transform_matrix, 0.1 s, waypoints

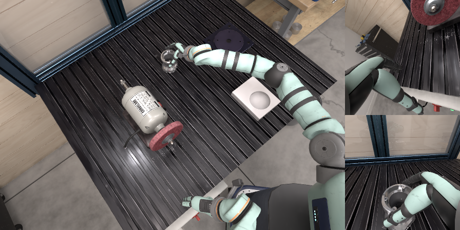R 648 -648 72, 67 16 -72, 23 -97 0, 81, tips 13 -8 104, 18 87 105, 3 87 105. L 465 -43 137, 0 0 -100, -100 0 0, 81, tips 13 10 103, 18 -89 104, 3 -89 105. Camera 508 -28 943, 9 -36 -93, -99 -12 -5
right matrix: 0.701 0.231 0.675 0.648 0.169 -0.973 0.158 -0.648 0.693 0.004 -0.721 0.072; gripper: 0.081; thumb: 0.013 -0.008 0.104; index: 0.018 0.087 0.105; middle: 0.003 0.087 0.105
left matrix: 0.002 -1.000 -0.001 0.465 -1.000 -0.002 0.002 -0.043 -0.002 0.001 -1.000 0.137; gripper: 0.081; thumb: 0.013 0.010 0.103; index: 0.018 -0.089 0.104; middle: 0.003 -0.089 0.105

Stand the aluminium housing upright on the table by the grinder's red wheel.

right matrix: 0.700 0.238 0.673 0.649 0.173 -0.971 0.163 -0.648 0.692 0.002 -0.722 0.072; gripper: 0.063; thumb: 0.013 0.001 0.104; index: 0.018 0.079 0.105; middle: 0.004 0.077 0.105
left matrix: 0.002 -1.000 -0.001 0.465 -1.000 -0.002 0.001 -0.044 -0.001 0.001 -1.000 0.137
